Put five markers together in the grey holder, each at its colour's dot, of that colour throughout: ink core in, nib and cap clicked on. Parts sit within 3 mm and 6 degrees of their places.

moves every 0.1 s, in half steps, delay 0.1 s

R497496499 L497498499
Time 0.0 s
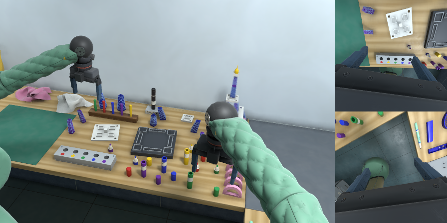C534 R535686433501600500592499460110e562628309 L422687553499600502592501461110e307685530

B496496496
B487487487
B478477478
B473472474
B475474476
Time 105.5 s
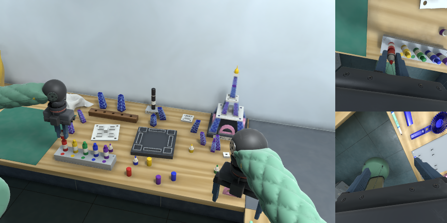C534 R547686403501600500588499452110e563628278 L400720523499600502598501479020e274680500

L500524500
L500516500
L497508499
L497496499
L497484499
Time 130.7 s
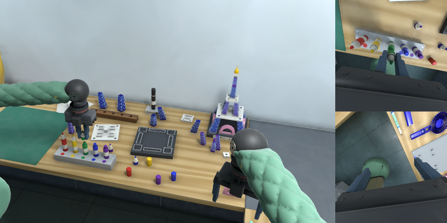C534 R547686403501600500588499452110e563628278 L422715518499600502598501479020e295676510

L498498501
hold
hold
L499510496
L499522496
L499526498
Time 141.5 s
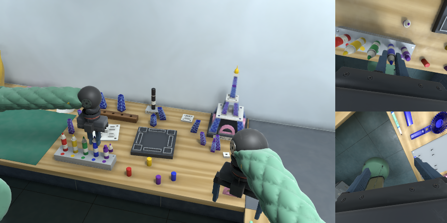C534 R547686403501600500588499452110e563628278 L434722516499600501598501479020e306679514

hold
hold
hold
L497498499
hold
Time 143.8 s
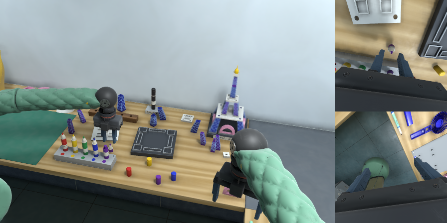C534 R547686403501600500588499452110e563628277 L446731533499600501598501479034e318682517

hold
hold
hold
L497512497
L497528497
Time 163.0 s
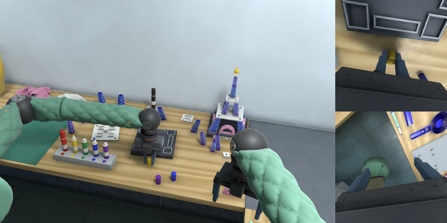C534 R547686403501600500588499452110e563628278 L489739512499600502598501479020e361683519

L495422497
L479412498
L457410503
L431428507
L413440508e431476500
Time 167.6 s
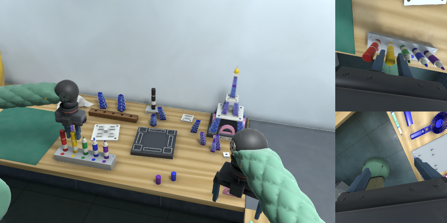C534 R547686403501600500588499452110e563628278 L411717521499600502598501479031e285678506

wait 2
L498484501500500500503
L498466501
L503438497
L513416494e524466509
L538412486500502500500e548460519
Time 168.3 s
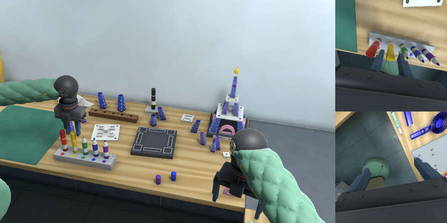C534 R547686403501600500588499452110e563628278 L412708521499600502598501479034e287674506

L564426476500506500500e572466528
L585458470500508500500e594476534
L599486467500510500500e605482534
L603506466500512500500e604494533
L599512467501512497500e603498527
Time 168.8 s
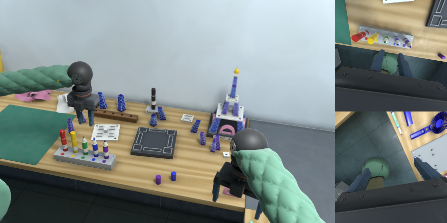C534 R547686403501600500588499452110e563628278 L433696514499600501596502473034e311667514

L594514467501510497500e603500522
L596514464500510500500e605502520
L596514466500510500500e605500516
L597512468499512498500
L595510468501512497500
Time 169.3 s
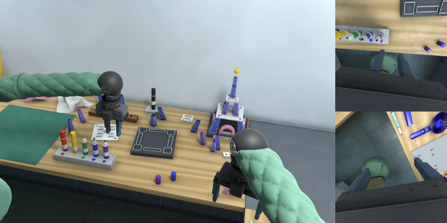C534 R547686403501600500588499452110e563628278 L463701504499600502592502462034e337666518

L598512465501512497500
L596514464499510498500
L598516463500510500500e609506493
L594518467502510499500e603502489
L594516467501512497500
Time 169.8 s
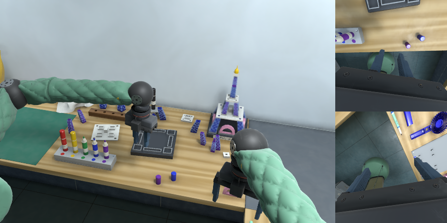C534 R547686403501600500588499452110e563628278 L488705495499600502589502454034e365666517

L592516467499510498500
L594514465499510498500
L596514464499510498500
L599514463502512499500
L601514462502512499500
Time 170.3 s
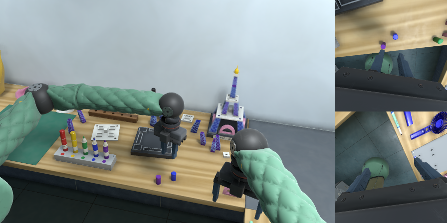C534 R547686403501600500588499452110e563628278 L515710485499600501583501445034e392668510

L599514463501512497500
L598514465499510498500
L597514468499510498500
L595522468501510497500
L585536471502510499500
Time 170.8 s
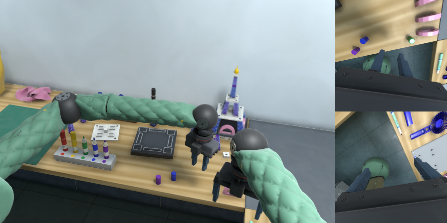C534 R547686403501600500588499452110e563627278 L542715475500600501577501437034e418671498

L564556478
L542572487501504497500
L518562497
L503538501
L496516501
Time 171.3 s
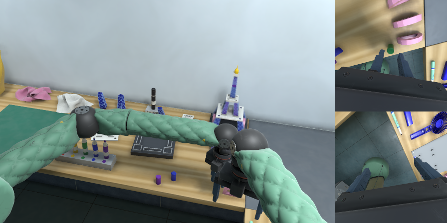C534 R547686403501600500588499452110e563627278 L556731471500600502574501433034e427679492

hold
hold
hold
hold
hold
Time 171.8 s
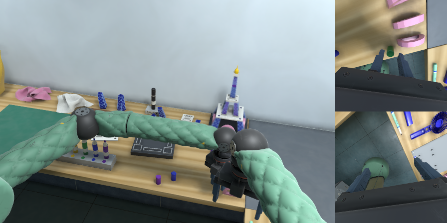C534 R547686403501600500588499452110e563627278 L555732471500600502574501433034e427679492

hold
L496494499
hold
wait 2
L495512497
L490526495
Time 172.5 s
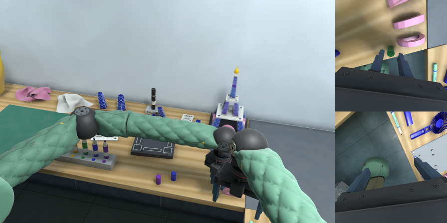C534 R547686403501600500588499452110e563627278 L555732471500600502574501433034e427680492

L492538496
L497542499
L499530498
L497508499
hold
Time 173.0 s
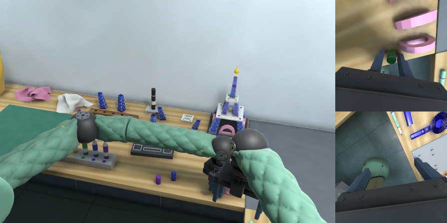C534 R547686403501600500588499452110e563627278 L555742471500600502574501433034e427684493

L496494499500500500466
hold
hold
hold
hold
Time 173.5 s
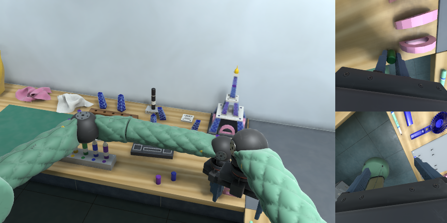C534 R547686403501600500588499452110e563627278 L554741471500600502574501433020e427684493

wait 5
L499498498
hold
hold
L497498499
hold
L497496499
L497486499
L498472501
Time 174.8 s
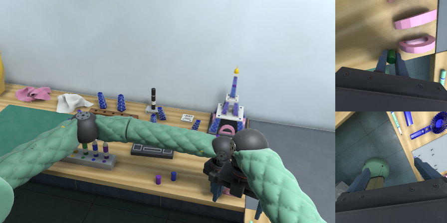C534 R547686403501600500588499452110e563627278 L555741471500600502574501433020e427684492

L498446501
L494426500
L481412506
L462408514500498500500
L438428521500494500500
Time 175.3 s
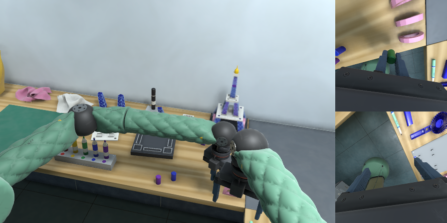C534 R547686403501600500588499452110e563627278 L551722472500600502575501434020e423674494

L417448530500490500500
L405464532498488501500
L403472530498488501500
L403474530499488503500e421490537
L403474530499490503500
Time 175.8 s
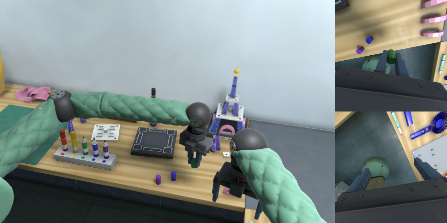C534 R547686403501600500588499452110e563627278 L527712481500600502581501442020e401669507

L401472531500490500500
L397472534500488500500
L397474534498488501500
L399476531499488503500
L399476533501488502500
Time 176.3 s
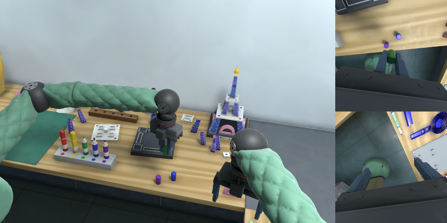C534 R547686403501600500588499452110e563628278 L500705491500600502587501451020e375667515

L401476533500488500500e414496514
L399476531498488501500e411494511
L401476531498490501500
L399474533500488500500
L399472533501488502500
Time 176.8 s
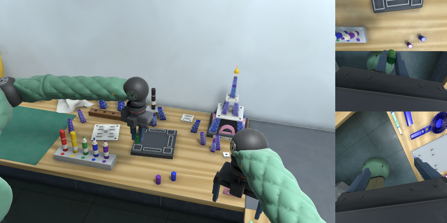C534 R547686403501600500588499452110e563628278 L474699500500600502592501460020e348665518

L399472531501488502500
L397474532500488500500e408500493
L399474531500488500500e413498489
L401474533498490501500e416498486
L403478532498490501500
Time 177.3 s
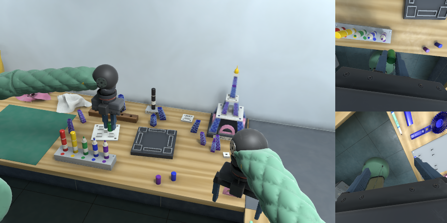C534 R547686403501600500588499452110e563628277 L447693510500600502596501470020e321664516

L403488532501488502500
L405514532501488502500
L417540528500490500500
L439562521
L462574512500498500500e462534491
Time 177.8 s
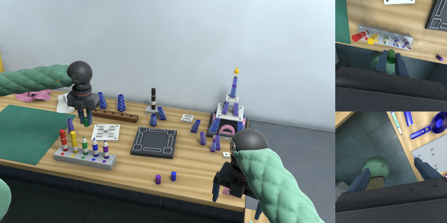C534 R547686403501600500588499452110e563628278 L424700518500600502598501479020e299671511

L482560503
L494536500
L497514499
L497502499
hold
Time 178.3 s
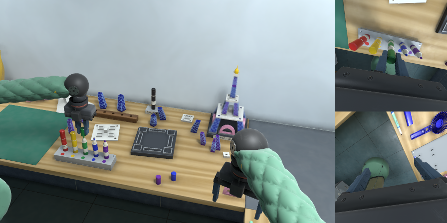C534 R547686403501600500588499452110e563628278 L422709518499600502598501479020e296674510

hold
L499508498
L499520496
L497528497
L496532499
L496530499
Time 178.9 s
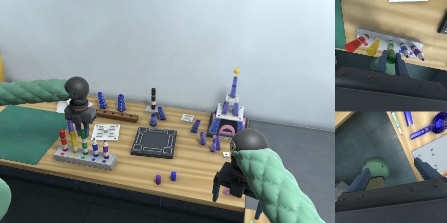C534 R547686403501600500588499452110e563628278 L422714518499600502598501479020e295677510

L497524499
L497516497
hold
L496498501
L496484501
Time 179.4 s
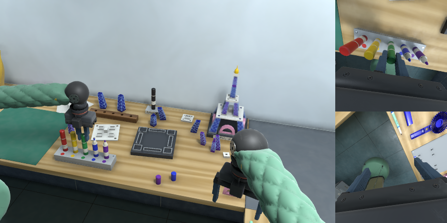C534 R547686403501600500588499452110e563628278 L422717518499600502598501479020e295678510

L496482499
L497486497
hold
hold
hold
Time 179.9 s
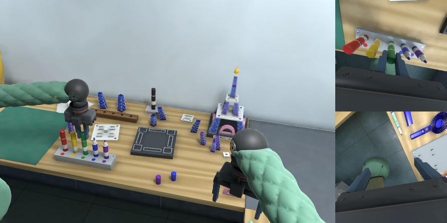C534 R547686403501600500588499452110e563628278 L422714518499600502598501479020e295677510

L498506501
L497514499500500500514
L497510497500500500511
hold
L497498499
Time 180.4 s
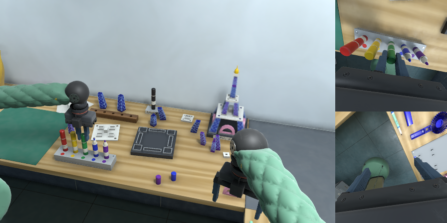C534 R547686403501600500588499452110e563628278 L422717518499600502598501479034e295678510

hold
hold
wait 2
L497484499500500500503e507492502
L499464498e507482502
L505436496e518474505
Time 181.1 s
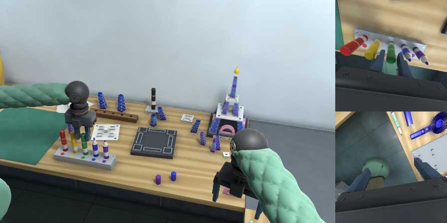C534 R547686403501600500588499452110e563628278 L422715518499600501598501479034e295676510

L517414495e532466509
L544416486e560462517
L571436478
L592466473
L600496471
